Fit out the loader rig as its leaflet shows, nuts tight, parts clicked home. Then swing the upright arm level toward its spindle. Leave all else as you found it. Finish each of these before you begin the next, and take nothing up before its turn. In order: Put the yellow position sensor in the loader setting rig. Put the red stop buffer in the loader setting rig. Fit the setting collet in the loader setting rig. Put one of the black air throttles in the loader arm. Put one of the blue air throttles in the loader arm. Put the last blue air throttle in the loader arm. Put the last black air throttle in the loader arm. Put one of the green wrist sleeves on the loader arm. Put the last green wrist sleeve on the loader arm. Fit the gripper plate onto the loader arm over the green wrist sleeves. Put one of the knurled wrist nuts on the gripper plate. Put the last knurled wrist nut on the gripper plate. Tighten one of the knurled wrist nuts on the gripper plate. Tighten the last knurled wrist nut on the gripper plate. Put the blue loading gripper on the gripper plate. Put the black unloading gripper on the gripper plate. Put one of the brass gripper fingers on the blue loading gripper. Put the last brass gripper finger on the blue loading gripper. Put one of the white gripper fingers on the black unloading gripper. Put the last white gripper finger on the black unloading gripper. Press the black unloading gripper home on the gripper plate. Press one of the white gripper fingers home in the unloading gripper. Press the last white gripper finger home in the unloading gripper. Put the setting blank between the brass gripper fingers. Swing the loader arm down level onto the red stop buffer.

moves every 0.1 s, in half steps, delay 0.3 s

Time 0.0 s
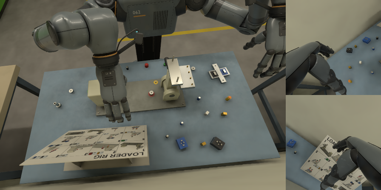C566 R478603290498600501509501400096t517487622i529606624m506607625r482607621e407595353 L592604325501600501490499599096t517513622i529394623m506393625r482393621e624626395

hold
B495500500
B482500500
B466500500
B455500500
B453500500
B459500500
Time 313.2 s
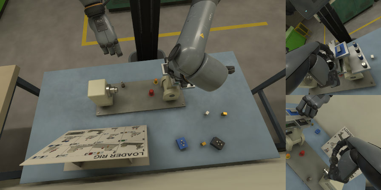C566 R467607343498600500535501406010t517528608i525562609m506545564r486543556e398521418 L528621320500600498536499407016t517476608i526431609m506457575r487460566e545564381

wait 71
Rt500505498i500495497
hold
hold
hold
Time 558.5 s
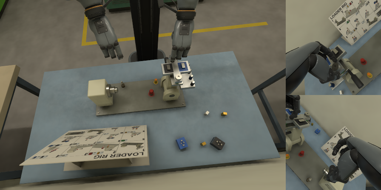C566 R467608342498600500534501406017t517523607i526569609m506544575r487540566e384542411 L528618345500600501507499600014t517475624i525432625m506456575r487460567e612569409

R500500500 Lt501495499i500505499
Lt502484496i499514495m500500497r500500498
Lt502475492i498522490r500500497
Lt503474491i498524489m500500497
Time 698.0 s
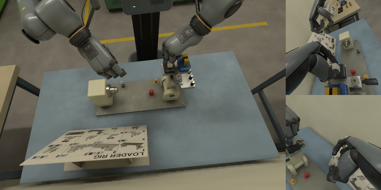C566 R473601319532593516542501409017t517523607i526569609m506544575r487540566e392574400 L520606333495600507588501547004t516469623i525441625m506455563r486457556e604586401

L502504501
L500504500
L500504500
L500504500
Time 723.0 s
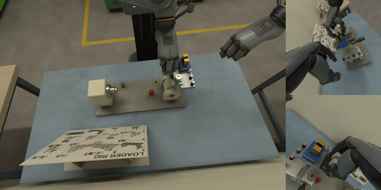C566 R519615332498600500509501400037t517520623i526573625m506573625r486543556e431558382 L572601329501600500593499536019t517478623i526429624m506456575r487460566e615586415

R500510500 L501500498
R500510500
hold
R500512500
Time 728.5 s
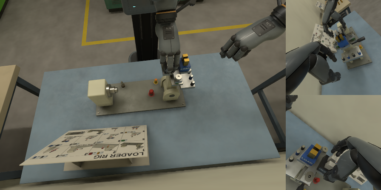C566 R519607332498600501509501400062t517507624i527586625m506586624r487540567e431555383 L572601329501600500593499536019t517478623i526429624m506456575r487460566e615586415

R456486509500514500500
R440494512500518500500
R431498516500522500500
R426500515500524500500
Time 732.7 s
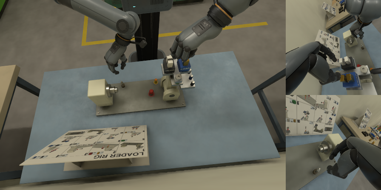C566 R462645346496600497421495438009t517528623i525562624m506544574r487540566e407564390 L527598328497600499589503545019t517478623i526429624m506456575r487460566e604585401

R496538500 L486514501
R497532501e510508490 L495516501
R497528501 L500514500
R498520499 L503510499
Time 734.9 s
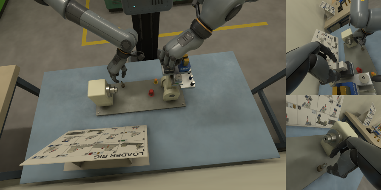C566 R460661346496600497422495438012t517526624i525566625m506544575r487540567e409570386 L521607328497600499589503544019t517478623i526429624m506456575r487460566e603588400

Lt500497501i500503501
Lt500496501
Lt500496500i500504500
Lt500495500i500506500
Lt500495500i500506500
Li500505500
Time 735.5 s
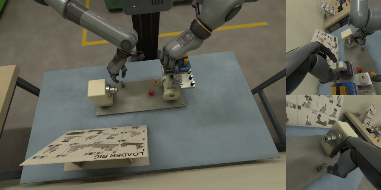C566 R460661346496600497422495438012t517526624i525566625m506544575r487540567e409570386 L521607328497600499589503545015t517476624i525432625m506456575r487460566e603588400

Lt500495500i500506500
L500500500t500495500i500501500
Lt500499499i500503499
Lt500496499i499506498m500500499r500500499
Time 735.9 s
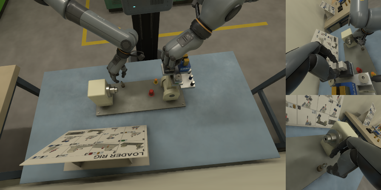C566 R460661346496600497422495438012t517526624i525566625m506544575r487540567e409570386 L521607328497600499589503545007t517470624i525438625m506456575r487460566e603588400

Lt500495498i499508497m500500497r500500497
hold
Lm500500497r500500497
Lt501495499i500506499m500500497r500500497
Lm500500497
Lm500500497r500499498
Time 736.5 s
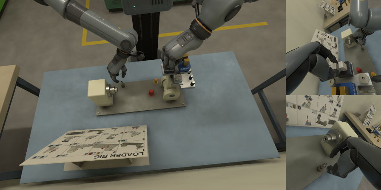C566 R460661346496600497422495438012t517526624i525566625m506544575r487540567e409570386 L520607328497600499589503545005t517469623i525439625m506456572r487460563e603588400

hold
hold
hold
L502498501
hold
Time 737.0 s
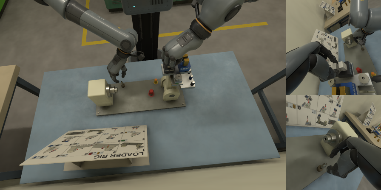C566 R460661346496600497422495438012t517526624i525566625m506544575r487540567e409570386 L521607328497600499589503545005t517469623i525439626m506456568r487459560e603588400

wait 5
L501496498
hold
L502498501
L502498501
hold
hold
hold
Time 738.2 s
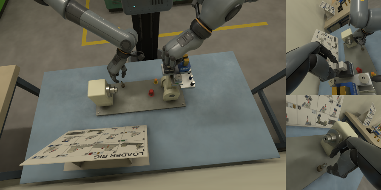C566 R460661346496600497422496438012t517526624i525566625m506544575r487540567e409570386 L521607328497600499589503544005t517469623i525439626m506456568r487459560e603588400

L502496501
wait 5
Lt501498500i500504499
Lt500501500i500501500
Li500499500
L500498500t500502500i500498500
Lt500502500i500498500
Lt500503500i500498500
Lt500508500i501492499m500500503r500501502
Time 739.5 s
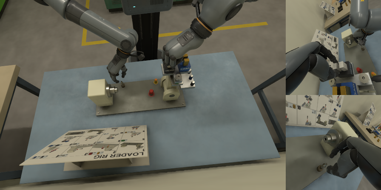C566 R460661346496600497422495438012t517526624i525566625m506544575r487540567e409570386 L521606328497600499589503545007t517470624i525436626m506456568r487459560e603587400

Lm500500505r500501504
Lm500500505r500501505
Li500499500m500500504r500500504
hold
hold
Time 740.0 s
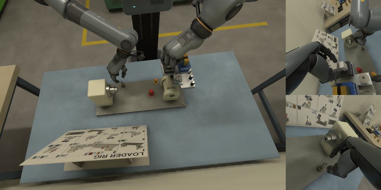C566 R460661346496600497422495438012t517526624i525566625m506544575r487540567e409570386 L521607328497600499589503545018t517477624i526429625m506456572r487460563e603587400

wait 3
L501500503
L500500507
L499500509
L498500511
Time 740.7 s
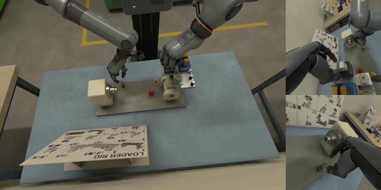C566 R460661346496600497422495438012t517526624i525566625m506544575r487540567e409570386 L521607328497600499589503545019t517478624i526429625m506456574r487460566e603588400

L497502512
L497502512
L499502513
L500502512
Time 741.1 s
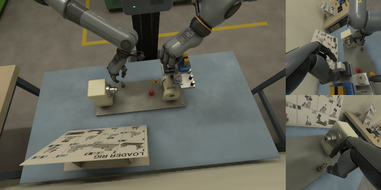C566 R460661346496600497422495438012t517526624i525566625m506544575r487540567e409570386 L520607330497600499589503545019t517478624i526429625m506456574r487460566e604588401

L498500511
L498500508
L499500506
hold
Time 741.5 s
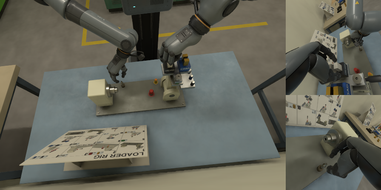C566 R460661346496600497422495438012t517526624i525566625m506544575r487540567e409570386 L520607333497600499589503545019t517478624i526429625m506456574r487460566e605588402

L500500500
hold
hold
Lt500495500i499505500
Lt500494500i499506500
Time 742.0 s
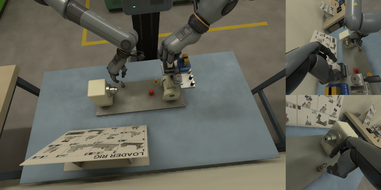C566 R460661346496600497422495438012t517526624i525566625m506544575r487540567e409570386 L520607333497600499589503545019t517478624i526429625m506456574r487460566e605588402

Li499507500
Lt500496500i499507500
Lt500496500i499507500
Lt500496500i499507499
Lt500496500i500502499
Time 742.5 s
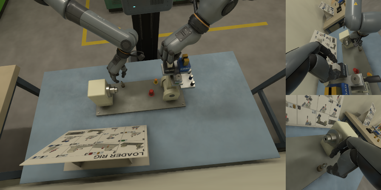C566 R460661346496600497422495438012t517526624i525566625m506544575r487540567e409570386 L520607333497600499589503545010t517473624i525436625m506456574r487460566e605588402

Lt500499500i499505499
Lt501496499i500508498m500500498r500500499
Lm500500497r500500497
Lm500500497
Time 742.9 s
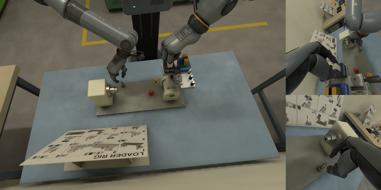C566 R460661346496600497422495438012t517526624i525566625m506544575r487540567e409570386 L520607333497600499589503545006t516470624i525439626m506456574r487460566e605588402

Lt501496499m500500497r500500497
Lm500500497r500500497
Lm500500497r500499498
hold
hold
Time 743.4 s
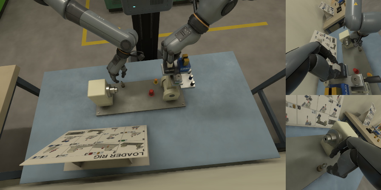C566 R460661346496600497422496438012t517526624i525566625m506544575r487540567e409570386 L520607333497600499589503545005t517470624i525440626m506456571r487460563e605588402

hold
hold
hold
L502498501
hold
hold
hold
hold
hold
L502498501
L502496501
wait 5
Lt500498499i500503499
Lt500499500i500500501
Lt500501500i500499500
Lt500502500i500499499
Lt500503500i500499499
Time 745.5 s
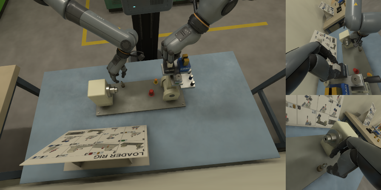C566 R460661346496600497422496438012t517526624i525566625m506544575r487540567e409570386 L520607333497600499589503545006t517470624i525440626m506456568r487459561e605588402

Lt500504500i500498499
Lt500508500i501490499m500500503r500501502
Lm500500505r500501504
L500500500t500503500i500494500m500500505r500501504
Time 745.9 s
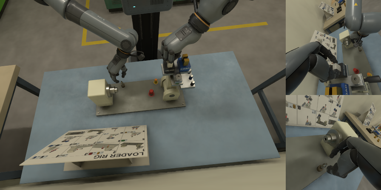C566 R460661346496600497422495438012t517526624i525566625m506544575r487540567e409570386 L520607333497600499589503545009t516472624i525437626m506456568r487459561e605588402

Lr500500503
Lm500500502r500500502
hold
Lm500500501
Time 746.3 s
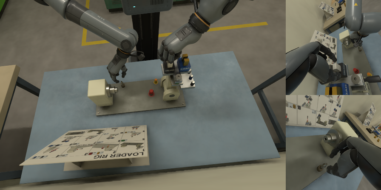C566 R460661346496600497422495438012t517526624i525566625m506544575r487540567e409570386 L520607333497600499589503545020t516479624i526429625m506456573r487460565e605588402

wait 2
L500496500
R500502500 L500490500
R500504500 L500482500
R500506500 L499476502
R500508500 L503470502
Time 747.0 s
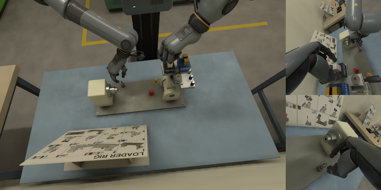C566 R460661346496600497422495438012t517526624i525566625m506544575r487540567e409570386 L520607333497600499589503545019t516478624i526429625m506456575r487460566e605588402

R499508502 L512470500
R499510502 L533476496
R502512501 L554482494
R503512499 L577488494e527494529
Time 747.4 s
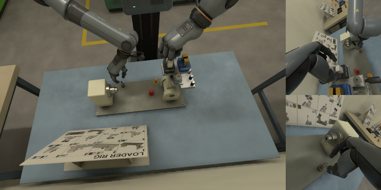C566 R460663346496600497422495438012t517526624i525566625m506544575r487540567e409570385 L521601333497600499590503544019t516478624i526429625m506456575r487460566e605585402

R501512498 L593490491
R500512500 L597494492
R499512502 L597500492501502498500
R500512500 L597506492502506497500
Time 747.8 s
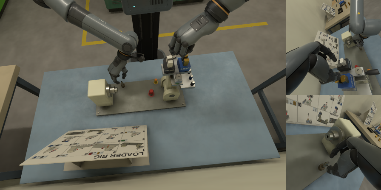C566 R460665346496600497422496438012t517526624i525566625m506544575r487540567e410572384 L534597332497600498589503545019t516478624i526429625m506456575r487460566e610584407

R500512500 L595510492500508496500
R500508500 L592516493500510496500e512500516
R500506500 L583516492500510496500
L560512496502508497500
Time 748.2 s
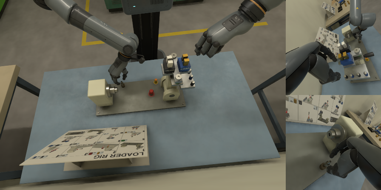C566 R460668346496600497422495438012t517526624i525566625m506544575r487540567e411573383 L553597330498600499590503543019t516478624i526429625m506456575r487460566e613585412

R499502502 L539508497502504497500
L517504498
hold
R500500500
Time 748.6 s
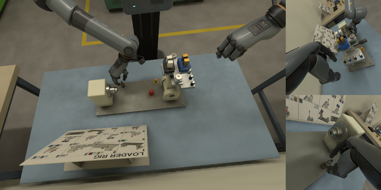C566 R461669346496600497422495438012t517526624i525566625m506544575r487540567e411573383 L571601329500600499593500536019t516478624i526429625m506456575r487460566e615586414

hold
hold
hold
hold
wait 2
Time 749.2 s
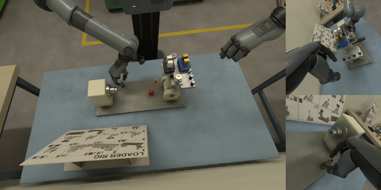C566 R460669346496600497422495438012t517526624i525566625m506544575r487540567e411573383 L572601329501600500593499536019t516478624i526429625m506456575r487460566e615586414

Rt500506500i500495500
hold
Rt500506500i500494500
Rt500505500i500494500
Rt500504500i500494500
Rt500505500i500494500
Rt500505500i500494500
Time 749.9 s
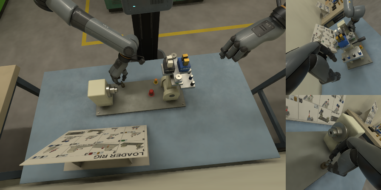C566 R460669346496600497422495438003t517532624i525561625m506544575r487540567e411573383 L572601329501600500593499536019t516478624i526429625m506456575r487460566e615586414

Rt500501499i500497499
Rt501507497i499491496m500500499r500500499
Rt502514495i499485493m500500497r500500497
Rt503519493i499483492
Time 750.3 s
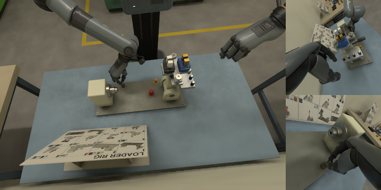C566 R460669346496600497422495438000t517536624i524556626m506544575r487540567e411573383 L572601329501600500593499536019t516478624i526429625m506456575r487460566e615586414

Rt503516495i499486494m500500497r500500497
R503500499t503509497i499491496m500500497r500500497
Rt504507498i499493497m500500497r500500497
Rm500500497r500500497
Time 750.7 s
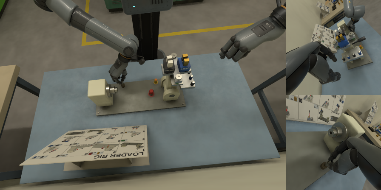C566 R460669346496600497422495438000t515537623i524554625m506544572r487540564e411573383 L572601329501600500593499536019t516478624i526429625m506456575r487460566e615586414

Rm500500497r500500497
Rm500500497
Rm500500497r500501498
R500498500
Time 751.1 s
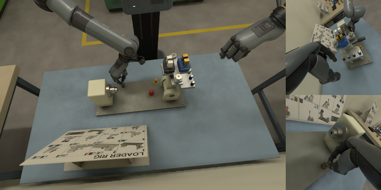C566 R461669346496600497422495438000t516537623i524554625m506544568r487540560e411574383 L572601329501600500593499536019t516478624i526429625m506456575r487460566e615586414

Rm500501498r500501499
hold
Rr500501499
hold
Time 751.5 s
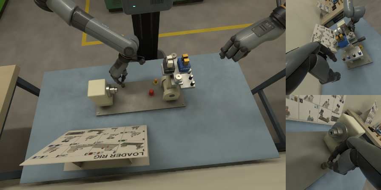C566 R461669346496600497422495438000t516537623i524554625m506544565r487541558e411573383 L572601329501600500593499536019t516478624i526429625m506456575r487460566e615586414

hold
Rt502504499i500496499
Rt500499500i500499500
Ri500501500
Rt500498500i500501500
Rt500498500i500502500
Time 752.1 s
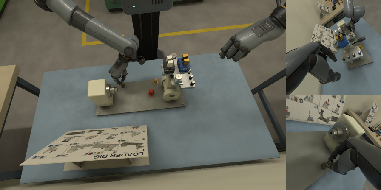C566 R461669346496600497422495438000t516537623i524555625m506545564r486542557e411573383 L572601329501600500593499536019t516478624i526429625m506456575r487460566e615586414

Rt500497500i500503500
Rt501496500i501505500m500499504r500499504
Rm500500506r500498506
Rm500500506r500498507
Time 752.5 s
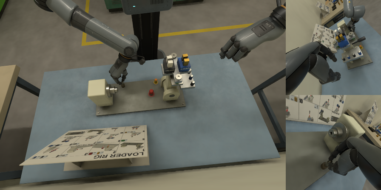C566 R461669346496600497422495438000t516534623i524557625m506545564r486542557e411573383 L572601329501600500593499536019t516478624i526429625m506456575r487460566e615586414

Rm500500506r500499505
Rm500499505r500500504
hold
Rm500500502
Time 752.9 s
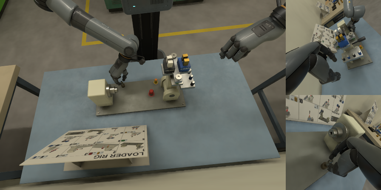C566 R461669346496600497422495438006t516531623i525561625m506545570r487540563e411573383 L572601329501600500593499536019t516478624i526429625m506456575r487460566e615586414

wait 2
R500500500
R501502498
hold
R501500498
R501500498
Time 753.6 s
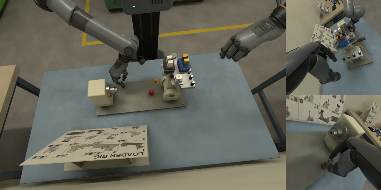C566 R461669346496600497422495438005t516531623i525562625m506544575r487540566e411573383 L572601329501600500593499536019t516478624i526429625m506456575r487460566e615586414

hold
hold
Rt500502500i499496499
Rt500504500i499494499
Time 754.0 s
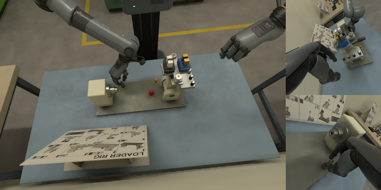C566 R461670345496600497422495438006t516531623i525562625m506544575r487540566e412574382 L572601329501600500593499536019t516478624i526429625m506456575r487460566e615586414

Rt500504500i499495500
Rt500504500i499496500
Rt500504500i499496500
Rt500504500i500497500
Rt501503499i500496498
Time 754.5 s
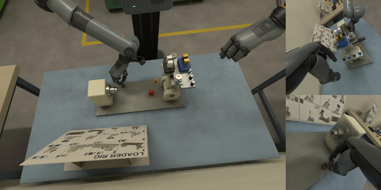C566 R461670345496600497422495438000t517535623i524556625m506544575r487540566e412574382 L572601329501600500593499536019t516478624i526429625m506456575r487460566e615586414

Rt501508497i499491496m500500498r500500498
Rt502514495i499485493m500500497r500500497
Rt501511496i499490495m500500497
Rt501505499i499495498m500500497r500500497
